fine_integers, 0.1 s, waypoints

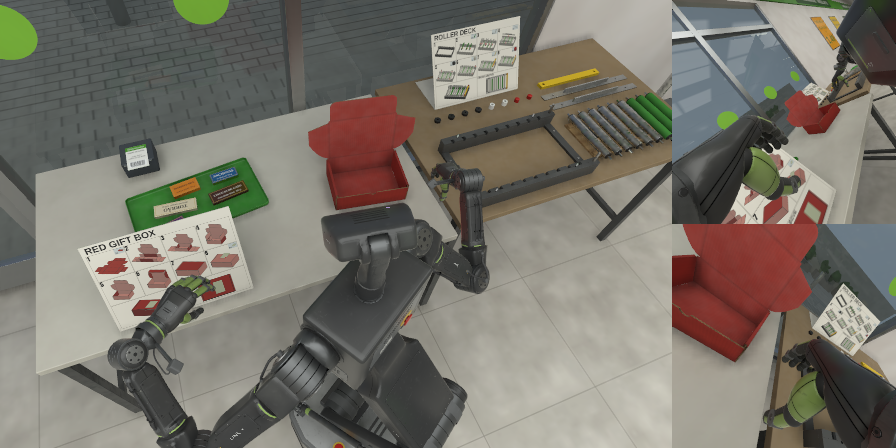R 113 -587 148, 8 -8 -99, 74 -67 11, 78, tips 15 0 124, 21 93 126, 4 93 125, -13 94 122, -27 91 108. L 355 216 283, 9 -61 -79, -10 78 -62, 51, tips 15 -14 124, 21 -79 125, 4 -80 125, -12 -80 122, -28 -82 109. Base. Camera -171 384 1319, 33 -45 -83, -79 -62 2
11289,-58693,14843,27767,12289,699,7800,1478,23,12423,2100,9322,12576,403,9325,12514,-1278,9355,12159,-2706,9105,10847,35533,21551,28348,-1964,29196,-10043,5059,1495,-1386,12438,2099,-7933,12544,414,-7957,12510,-1238,-7993,12153,-2765,-8211,10930,0,0,0

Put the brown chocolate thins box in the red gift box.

11384,-58533,14933,27789,12293,713,7821,1549,-8,12423,2098,9342,12573,407,9303,12514,-1271,9342,12156,-2707,9423,10772,35632,21732,28279,-1917,29243,-10043,5138,1476,-1378,12421,2097,-7949,12545,417,-7992,12506,-1236,-8009,12155,-2765,-8225,10928,6418,3405,2102
